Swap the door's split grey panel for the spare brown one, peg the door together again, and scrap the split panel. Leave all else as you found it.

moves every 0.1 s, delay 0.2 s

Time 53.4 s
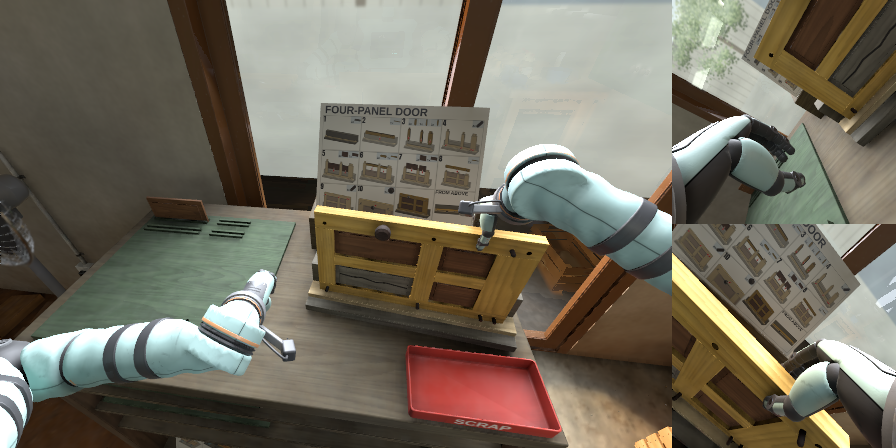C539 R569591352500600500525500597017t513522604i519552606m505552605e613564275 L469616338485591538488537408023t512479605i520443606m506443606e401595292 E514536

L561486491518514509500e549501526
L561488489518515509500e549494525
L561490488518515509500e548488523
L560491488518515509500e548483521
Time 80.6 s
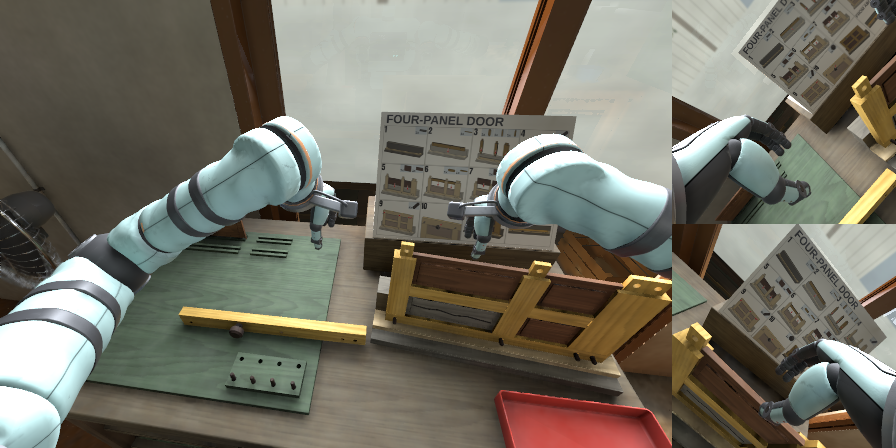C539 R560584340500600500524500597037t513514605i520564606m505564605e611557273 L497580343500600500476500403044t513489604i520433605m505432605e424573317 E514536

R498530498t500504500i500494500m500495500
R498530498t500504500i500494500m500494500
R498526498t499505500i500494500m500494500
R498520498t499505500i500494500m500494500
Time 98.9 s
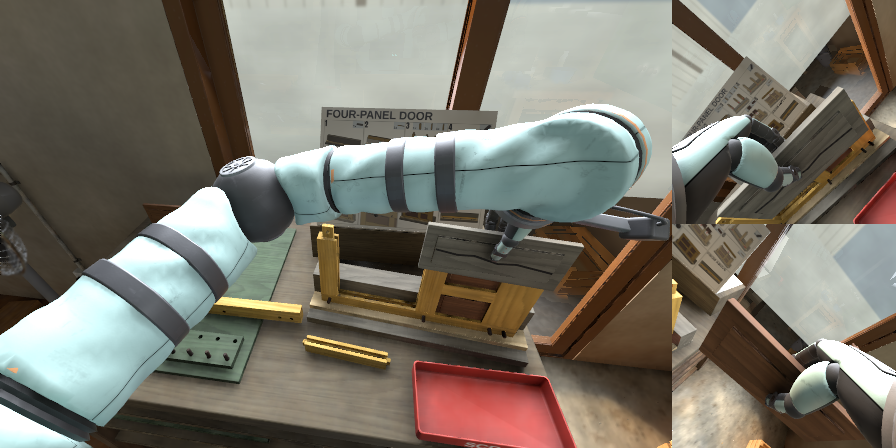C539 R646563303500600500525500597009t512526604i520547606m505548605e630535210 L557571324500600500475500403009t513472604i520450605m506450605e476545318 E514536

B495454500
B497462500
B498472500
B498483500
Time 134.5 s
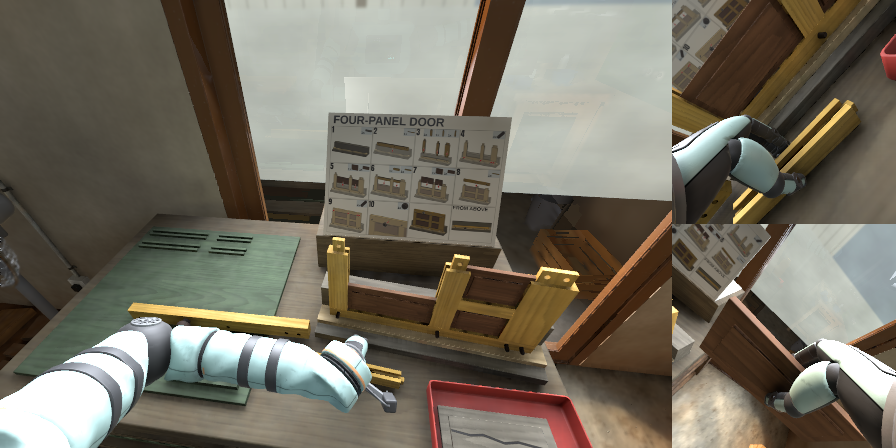C539 R646563303500600500525500597009t513526605i521547606m505548605e635536209 L512651321500600501476500403019t513480605i520448606m506448606e432602305 E514536

Lt501485496i499504498m499507497
L499497499t501485496i499506498
L500486500i499507498m500508497
L501473502499500500500
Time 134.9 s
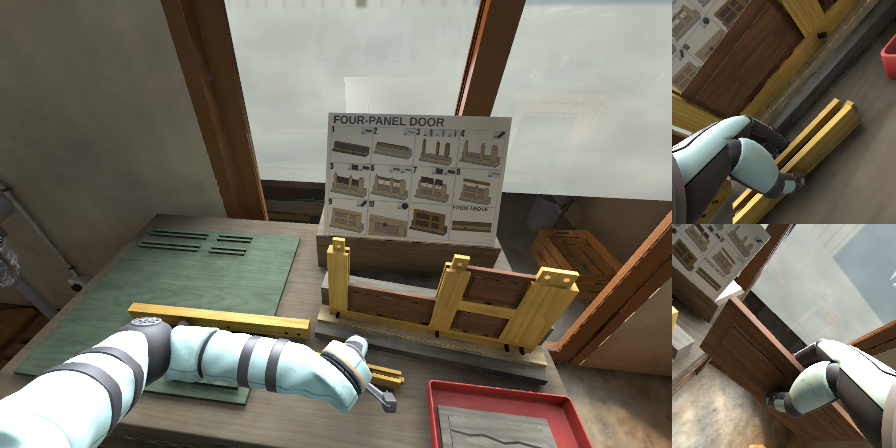C539 R646563303500600500525500597009t513526605i521547606m505548605e635536209 L512651321500600501476500403017t513479604i520449605m505449605e432602305 E514536

Rt501515495 L506459508497500500500e509484515
L512448514495500501500e517476521
L516442518494500502500e522471523
L517440520494499502500e525465523
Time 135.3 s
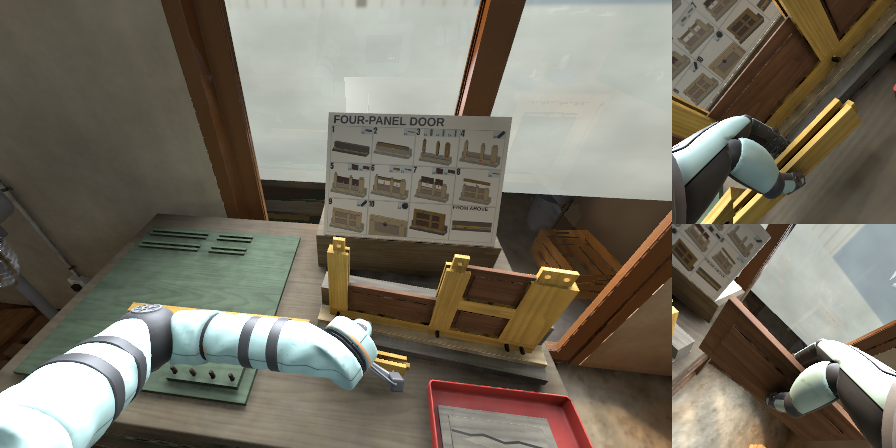C539 R646563303500600500525500597009t513526605i521547606m505548606e635535209 L514637324500600498476497403017t513479604i520449605m506449605e433598308 E514536

L517439519494499501500e525461522
L516440519494500501500
L515442518495500501500
L514446517495500501500
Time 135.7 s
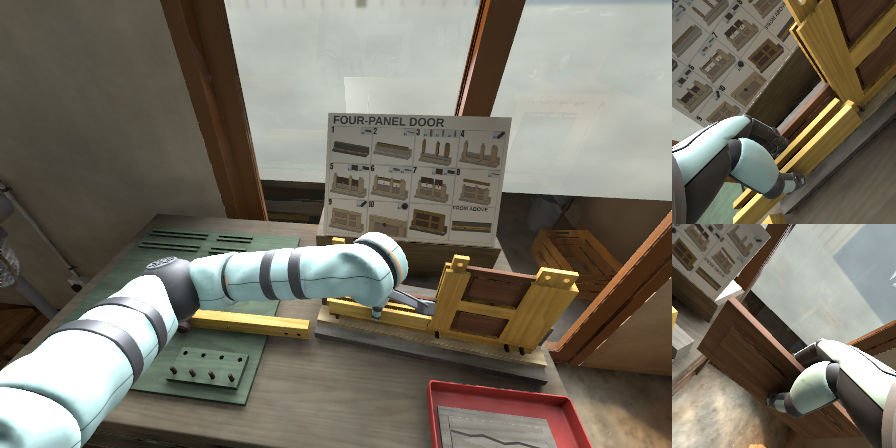C539 R646563303500600500525500597009t512526605i521547606m505549606e635535209 L522611332497599488477488403017t513479604i520449605m506449605e443584318 E514536

L511459512496500501500
L507472508498500500500
L502485504499500500500
hold
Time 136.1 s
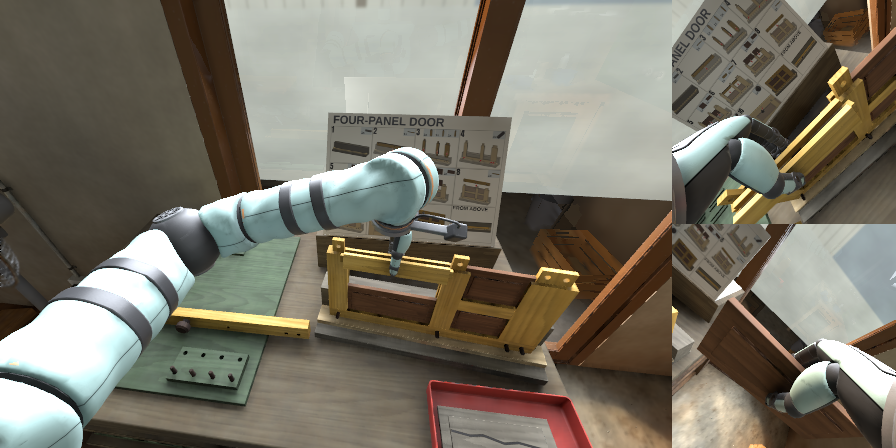C539 R646563303500600500525500597009t512526605i521547606m505549606e635535209 L528591339495598481477481405017t513479604i520449605m506449605e452566323 E514536

hold
Rt503515495i497491497m500494497
hold
hold
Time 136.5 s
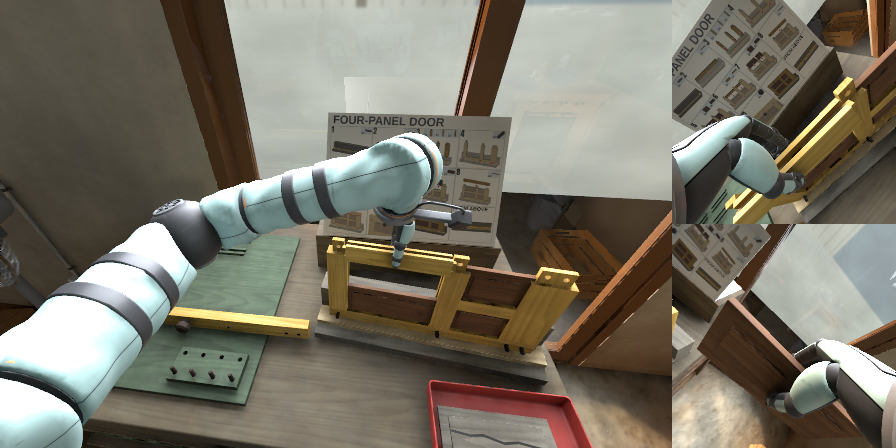C539 R646563303500600500525500597009t512526605i521547606m506549606e635535209 L529589339495598481477480405017t513479604i520449605m506449605e453563324 E514536

L499499498
hold
Lt502486497
L498499499
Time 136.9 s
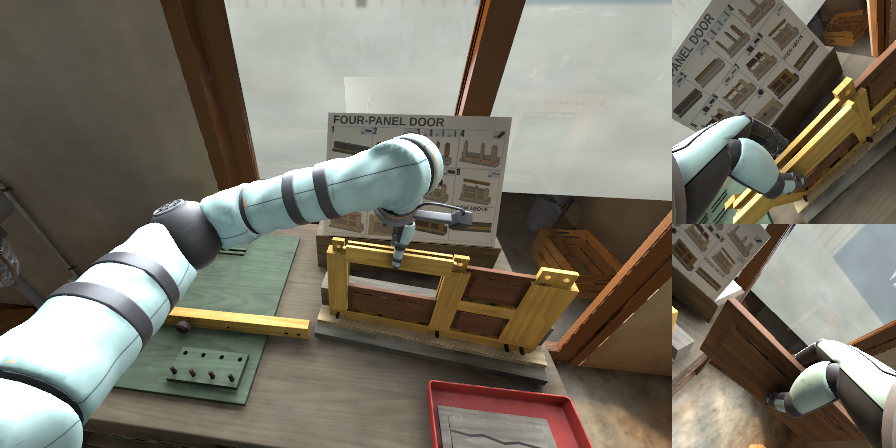C539 R646563303500600500525500597009t513526605i520548606m506548605e635535209 L529589339495598481477480405017t513479604i520449605m506449605e453563324 E514536

hold
hold
L500500507496500501500e507505499
L502503514492501502500
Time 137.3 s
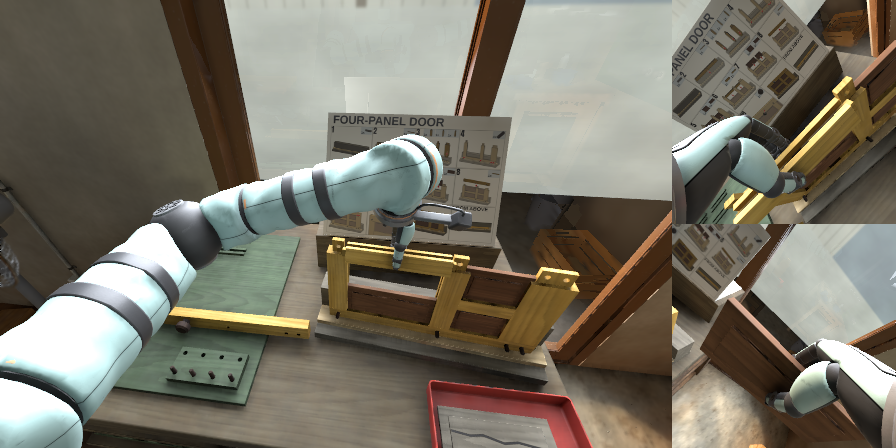C539 R646563303500600500525500597009t513526605i520548606m506548605e635535209 L529590339495598481477480405017t514479605i520449605m506449605e453563324 E514536

L502505513492501502500
L501505510495500502500
L500505505
L499505501500500500500
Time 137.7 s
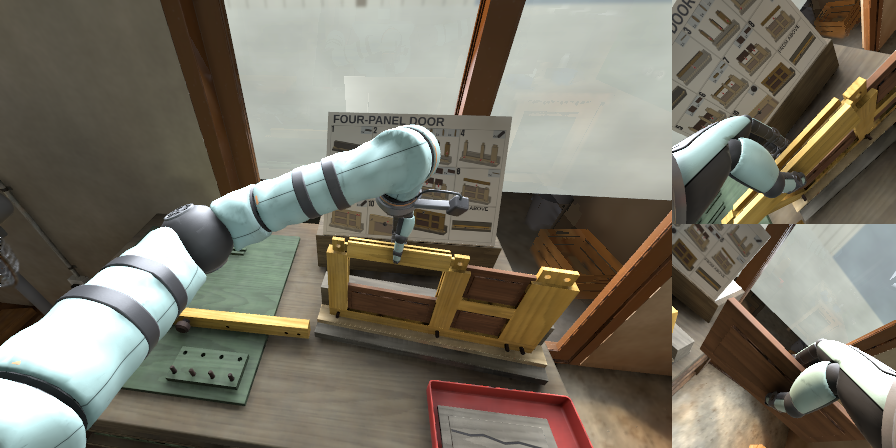C539 R646563303500600500525500597009t513526605i520548606m506548605e635535209 L530591344492595471478470407017t514479605i520449605m506449605e456564323 E514536

L498504499
L498503499
L499502501
L499500502
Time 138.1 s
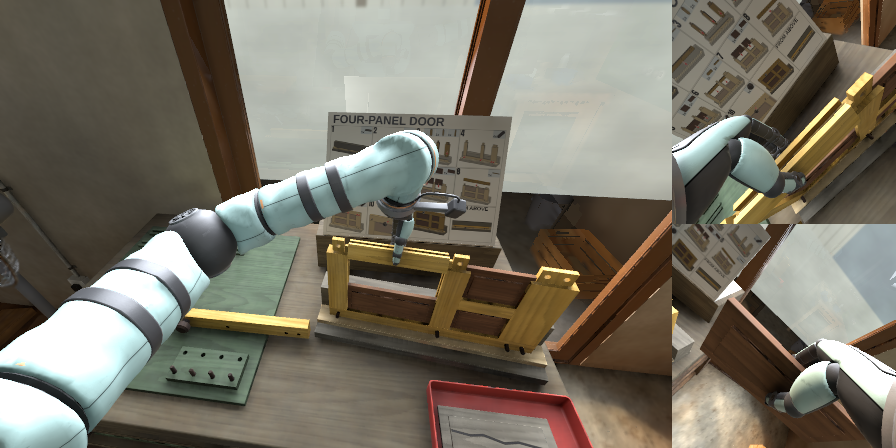C539 R646563303500600500525500597009t513526605i520548606m506548605e635535209 L530594345491595470478469408017t514479605i520449605m506449605e458566323 E514536

L499499502
L499499501501500499500
L499499501503500499500
L499499500507500498500
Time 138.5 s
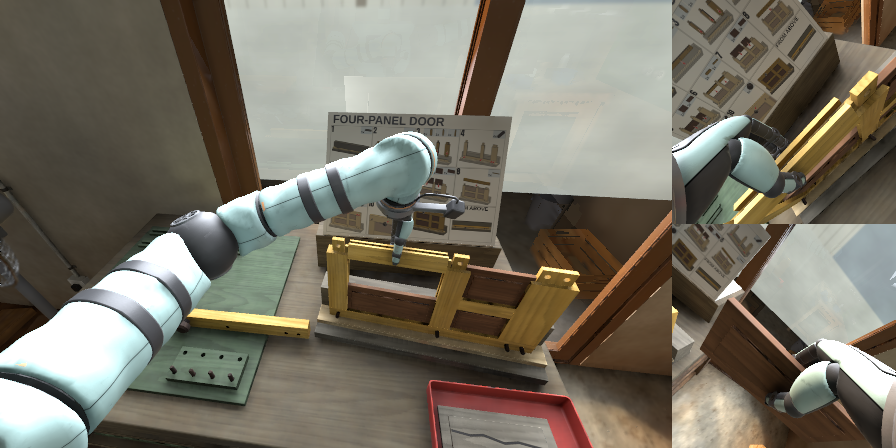C539 R646563303500600500525500597009t513526605i520548606m506548605e635535209 L530595346491595470478469408017t514479605i520449605m506449605e458567322 E514536

L499499498511500497500
L498500497514500497500
L498500496514500497500e493513497
L498501495513500497500
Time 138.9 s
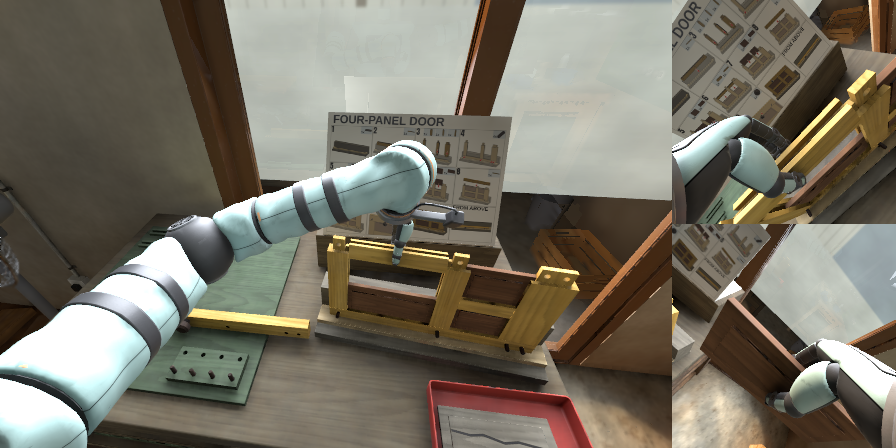C539 R646563303500600500525500597009t513526605i520548606m506548605e635535209 L530595347495598482477482404017t514479605i520449605m506449605e456569322 E514536

L498501495509500497500
L498501497505500498500
L498500498
L498499499501500500500
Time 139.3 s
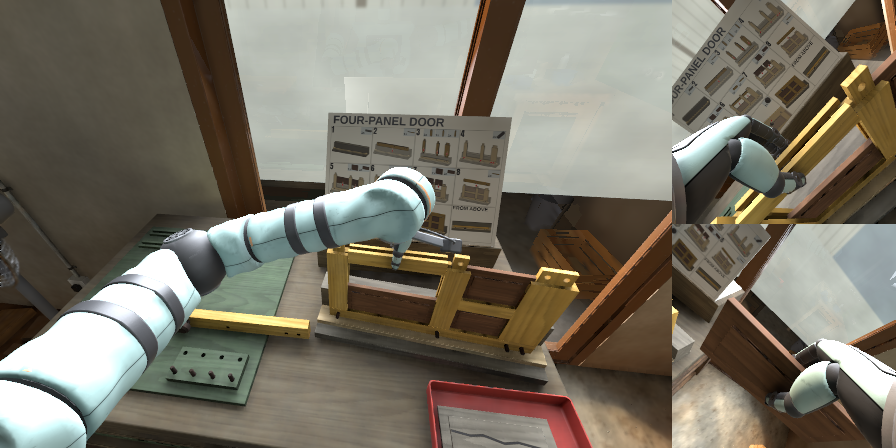C539 R646563303500600500525500597009t513526605i520548606m506548605e635535209 L530596346499600498476498403017t514479605i520449605m506449605e453574321 E514536

hold
hold
L499511499
L499524499499500500500
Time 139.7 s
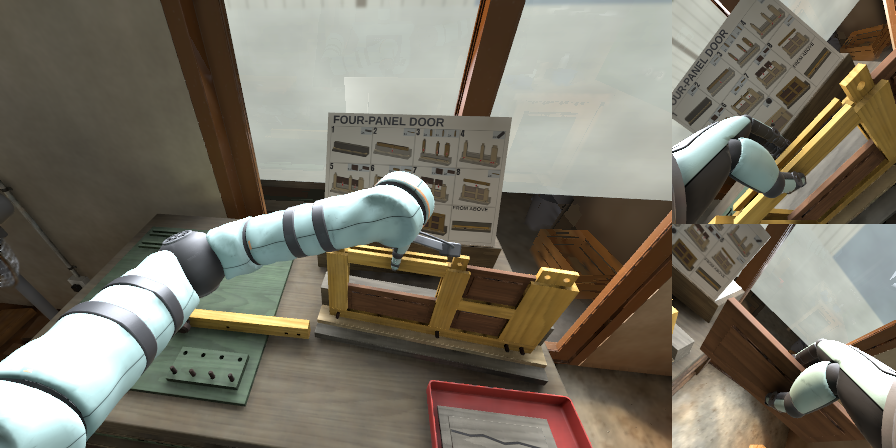C539 R646563303500600500525500597009t513526605i520548606m506548605e635535209 L530597346499600501476500403017t514479605i520449605m506449605e452574321 E514536

L498531498
L498534498
L499527499500500500500
L499518499
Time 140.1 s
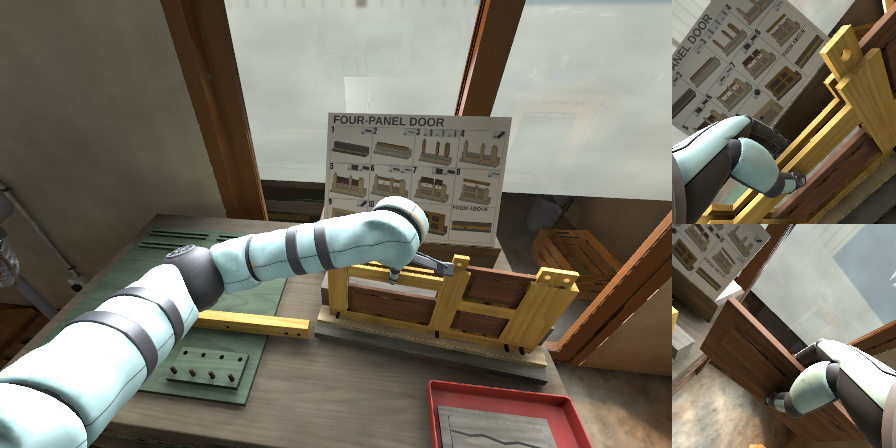C539 R646563303500600500525500597009t513526605i520548606m506548605e635535209 L530608346499600499476499403017t514479605i520449605m506449605e451580319 E514536

L498512499
L498509499
L499504499500500500500
hold
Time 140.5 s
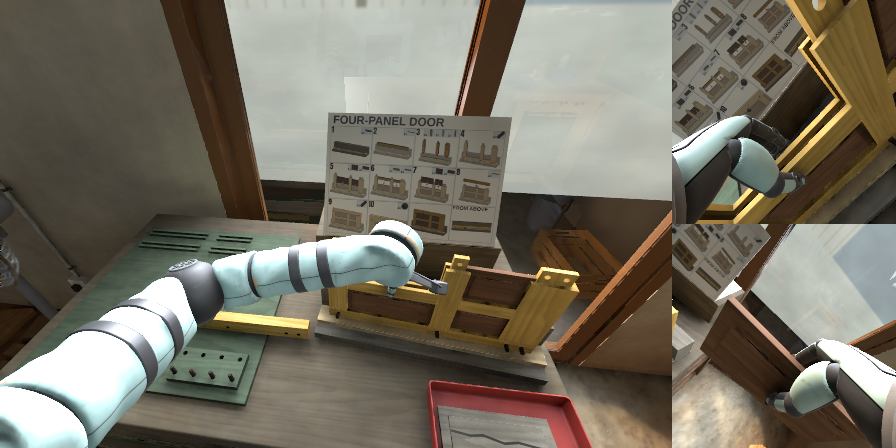C539 R646563303500600500525500597009t513526605i520548606m506548605e635535209 L530617346499600499476499403017t514479605i520449605m506449605e451585317 E514536

hold
R487500503 Lt501489497i499504499m499506498
R473502507499500500500 L499499499500500501500t500496499i500501499m500502499
R458504512498500501500 Lt500501500i500499500m500499500
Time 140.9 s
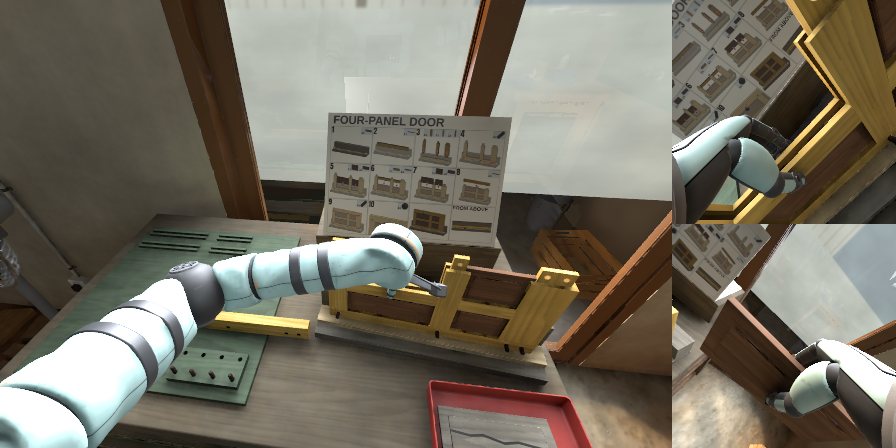C539 R646563303500600500525500597009t513526605i520548606m506548605e635535209 L530618346499600499476499403017t514479605i520449605m506449605e451586317 E514536

R447507516498500501500 L498499500500500499500t500501500i500499500m500499500
R441508518498500501500 Lt500502500i500498500m500498500
R438508518498500501500 L498497499t500502500i500498500m500498500
R437508518497500501500 L499487499t500505500i500493500m500493500
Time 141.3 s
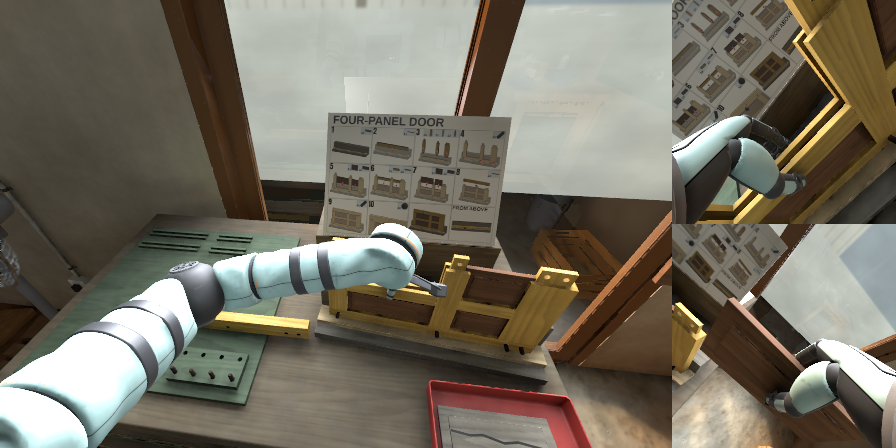C539 R630566309499600498525502597009t513526605i520548606m506548605e637542217 L530618346498600499476499403020t513481605i520448605m506448606e451585317 E514536

R437508519497500502500 L498476499t500509500i500487500m500487500
R438508519498500502500 L493463499i500487500m500487500
R438508518498500501500e482509554 L487452500t500504500
R437508518498499501500 L478449501
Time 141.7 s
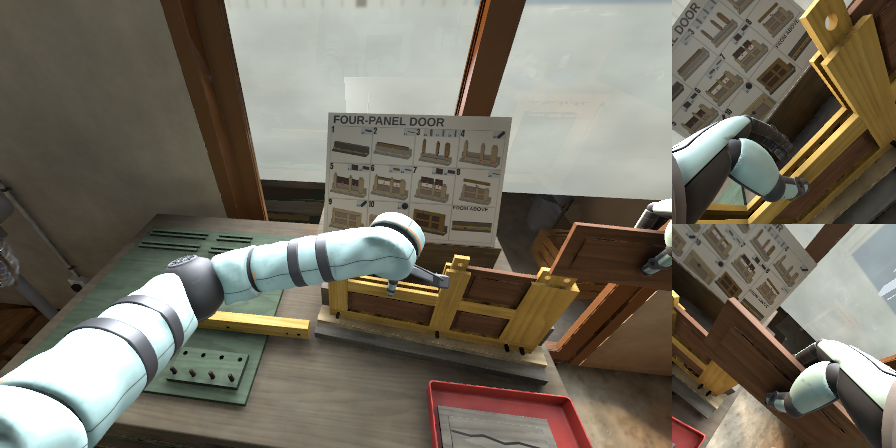C539 R599571318498600493525508596009t513526605i520548606m506548605e635548237 L529611346499600499476499403037t513488605i520438605m506438606e451583318 E514536

R437508518498499502500 L469449502t500499500
R438507518498500502500 L461453502m499500500
R438508518498500501500e463501547 L455460502
R438509518498500501500e459504544 L448474503
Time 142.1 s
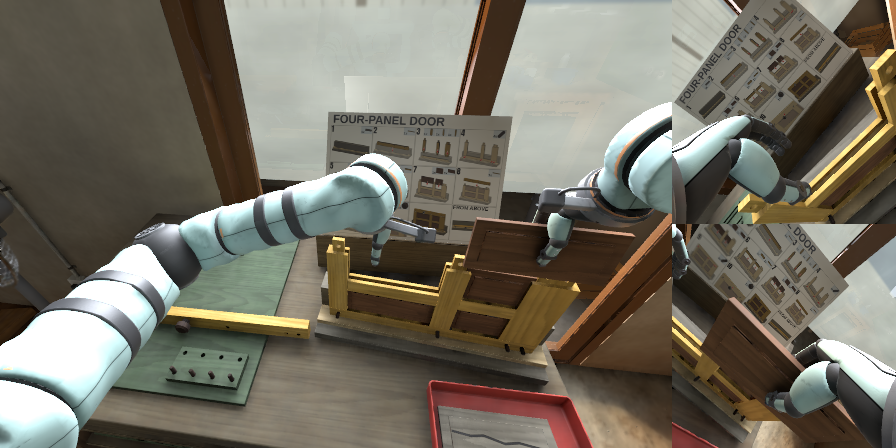C539 R572575326496599489525512596009t513526605i520548606m506548605e626549260 L519589346499600500476500403045t513489605i520432605m506432606e445571322 E514536

R438509518498500502500e455503540 L443488504500499500500
R441508518498500502500e453503535 L441500504
R447507516499501502500e455504528 L441508504
R460506512499501502500 L445511504
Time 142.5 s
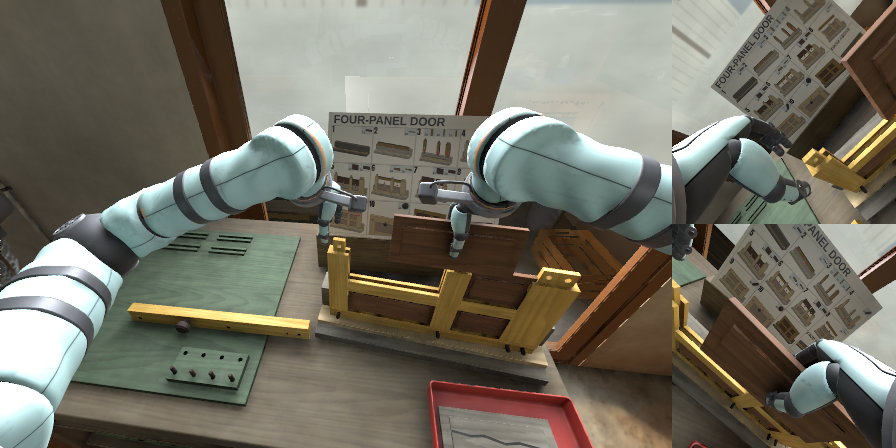C539 R546580335495599485524516596009t513526604i520548606m506548605e608549280 L497581348500600500476500403044t513489605i520432605m505432606e426565320 E514536

R474503507 L452511503500500500500e462516473
R488501502 L463513502e472518476
R499499500 L473517501e481517479
L485518500
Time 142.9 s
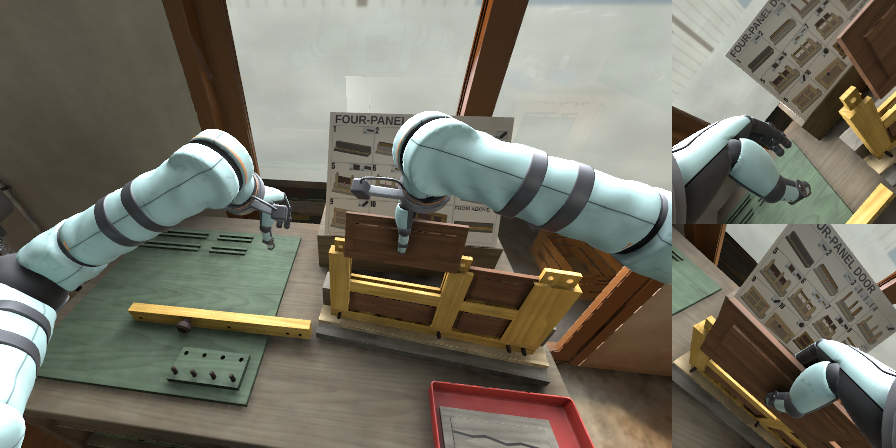C539 R530583340495598483525518595009t513526604i520548606m506548605e593549289 L475586350501600500476500403044t513489605i520432605m505432606e406571308 E514536

L494518499
L499510499
hold
hold
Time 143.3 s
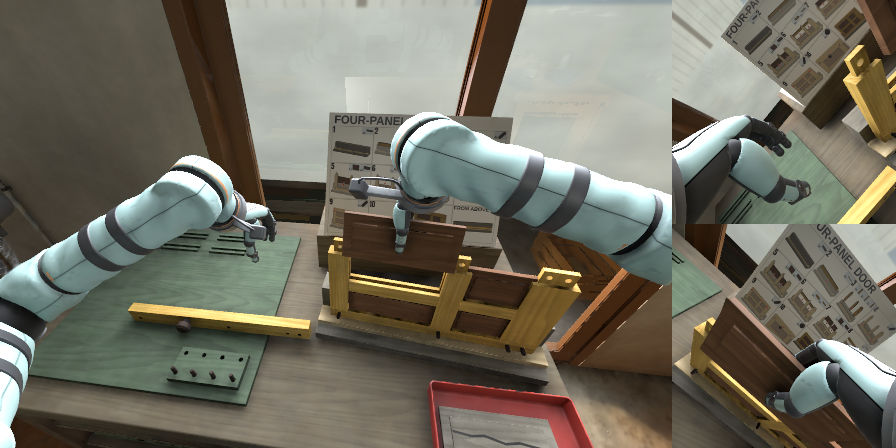C539 R530583340494598484525518595009t513526604i520548606m506548605e592550289 L468594351500600500476500403044t513489605i520432605m505432606e399578301 E514536

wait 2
L501499498
R502498498
R503498498
R504498498
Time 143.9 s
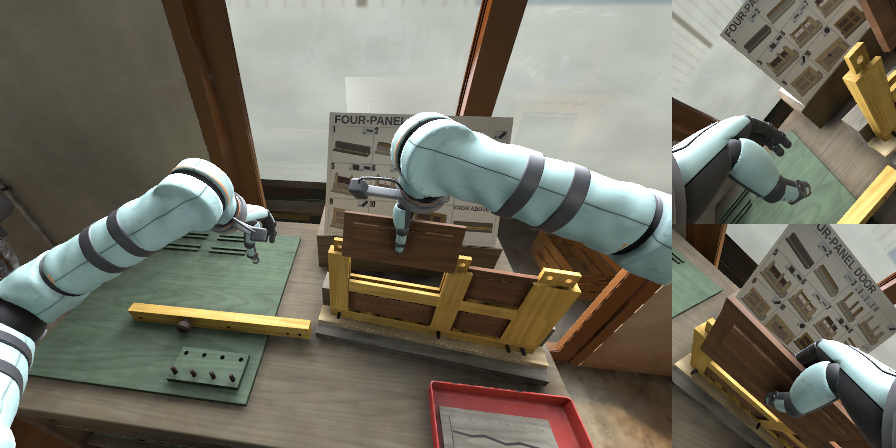C539 R530583340494598484525518595009t513526604i520548606m506548605e592550289 L468595351500600500476500403044t513489605i520432605m505432606e399579300 E514536

hold
Rt503515495i499492497m499494497
hold
hold
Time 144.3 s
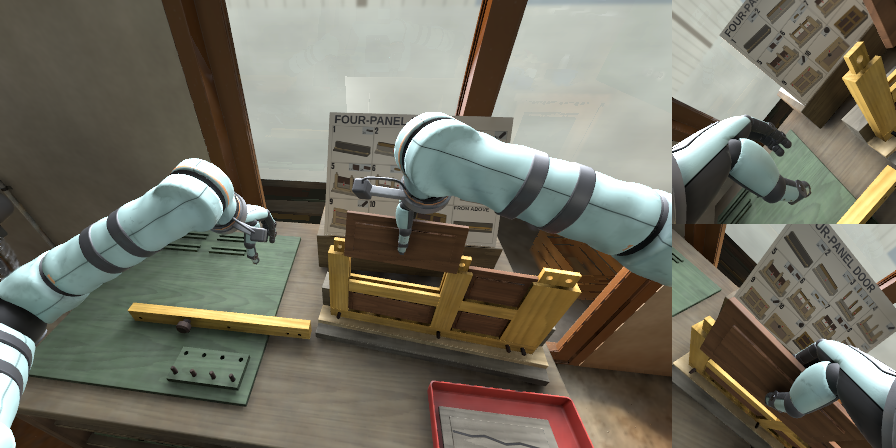C539 R531583340494598484525518595009t513526604i520548606m506548605e592550289 L468595351500600500476500403044t513489605i520432605m505432606e399579300 E514536

R502502508495500501500
R503506517490500502500
R503507515492500502500
R503506509496500501500
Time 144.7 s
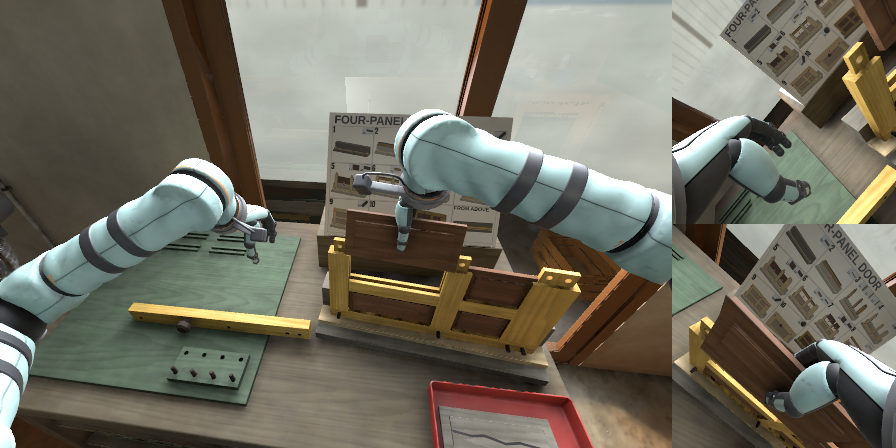C539 R531584343493597478525523594009t514526604i521548606m506548605e591550290 L468595351500600500476500403044t513489605i520432605m505432606e399579301 E514536

R503504504
R502502500
R501501499
R501500500
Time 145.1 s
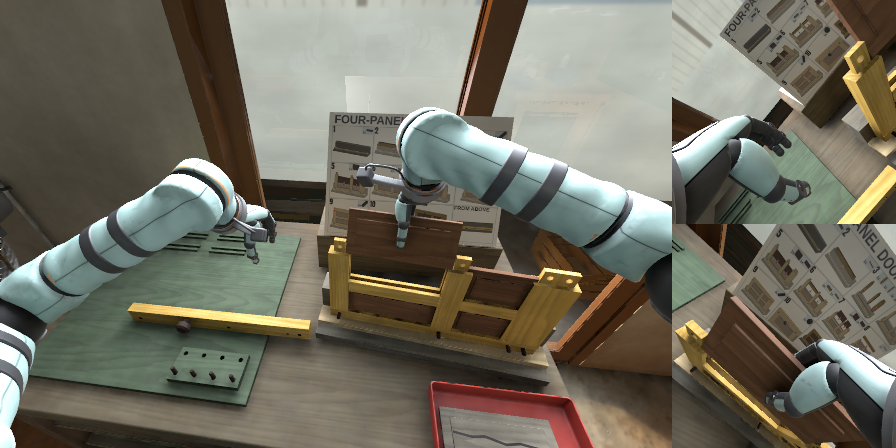C539 R532587347492596472524529592009t514527604i521548606m506548605e588552291 L468595351500600500477500403044t513489605i520432605m505432606e399579300 E514536

R501500502
R501499502
R501498500502500500500
R501498498505500499500
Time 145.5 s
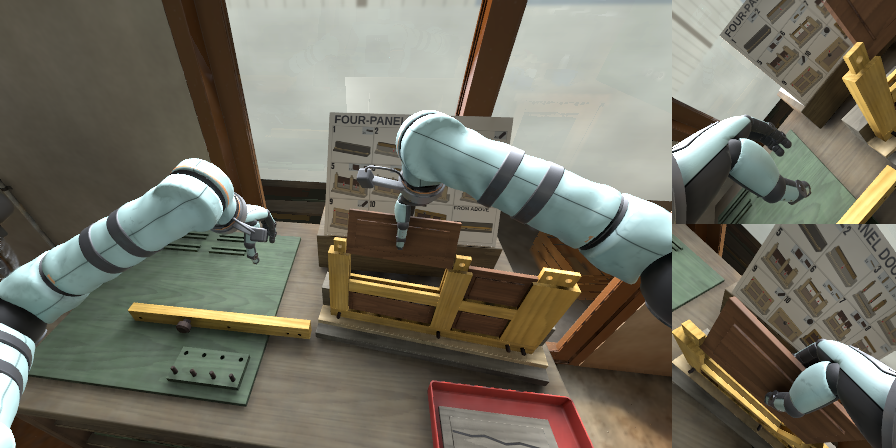C539 R532588348492596472524529592009t514527604i521548606m506548605e587553291 L468595351500600500476500403044t513489605i520432605m505432606e399579300 E514536

R501499496510500498500
R500499493514500497500
R499499491515500496500
R499500490514500497500
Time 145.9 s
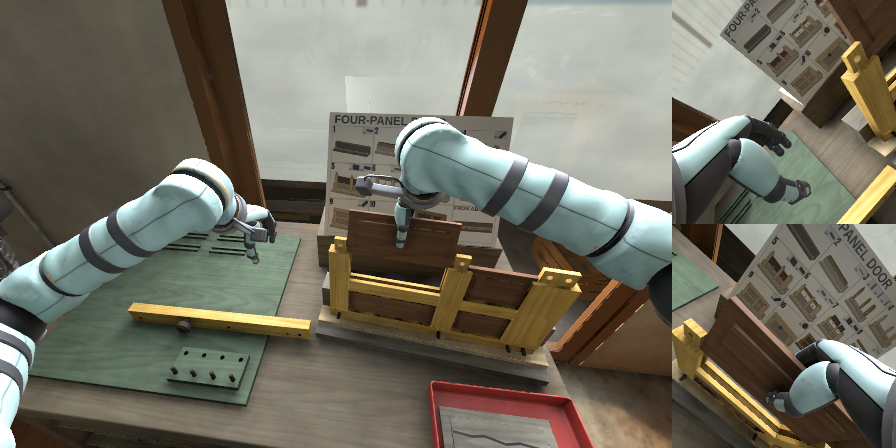C539 R532588348494598483525518595009t514527604i521548606m506549605e589554290 L468595351500600500476500403044t513489605i520432605m505432606e399579300 E514536

R499500492510500498500
R499500494506500499500
R500500496503500499500
hold
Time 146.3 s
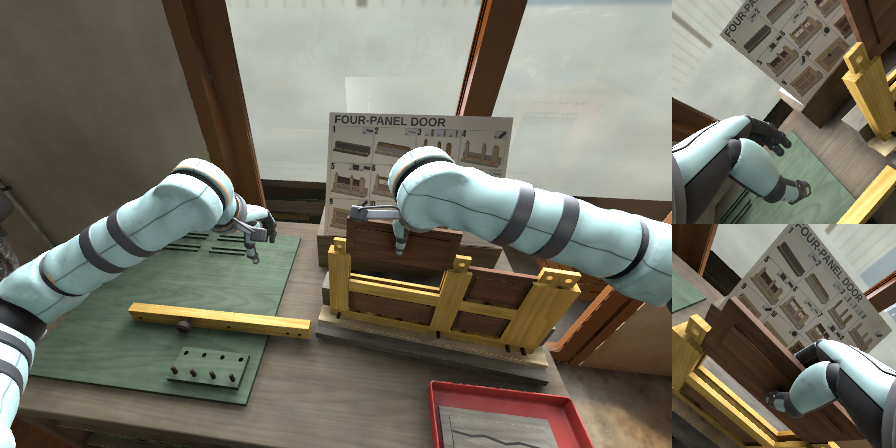C539 R531588345498600500525501597009t514527604i521548606m506549605e593555289 L468595351500600500476500403044t513489605i520432605m505432606e399579300 E514536

hold
hold
R501509498
R501520498e501519498
R501526498
